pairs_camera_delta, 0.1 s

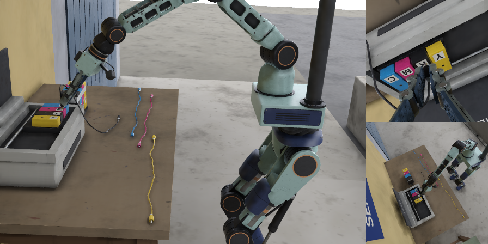R -386 -77 1624, -59 75 28, -15 24 -96, 11. Base. Camera 737, 4 -93 -37

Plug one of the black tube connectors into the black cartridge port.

position x=-18 y=-8 z=+18 rotation rx=+5.0 ry=-5.9 rz=+3.0 grip=-11 | base forward=+0 left=+0 turn_left=+0.0
